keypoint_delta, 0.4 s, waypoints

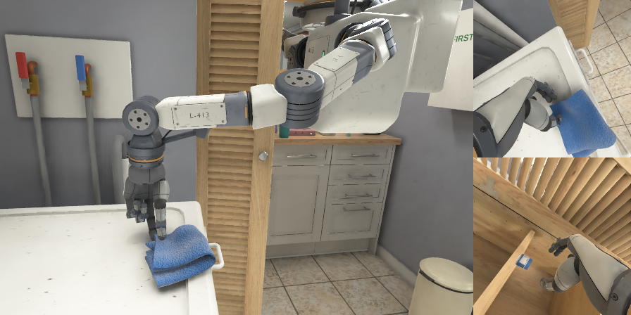R -143 86 1127, -98 12 -16, 16 1 -99, 59, tips 15 10 124, 24 84 126, 6 83 125, -10 40 66, -22 39 59. L -134 287 491, 21 87 -45, 35 -50 -80, 34, tips 15 -22 124, 24 -71 125, 6 -72 125, -10 -40 66, -21 -39 60. Camera 1256, 1 26 96, 100 -4 0

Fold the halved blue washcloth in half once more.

R500500500499500505500501496t500499500i500500500m500500500r500500500l500500500 L501502500496502502500498495t500500500i500500500m500501500r500500500l500500499
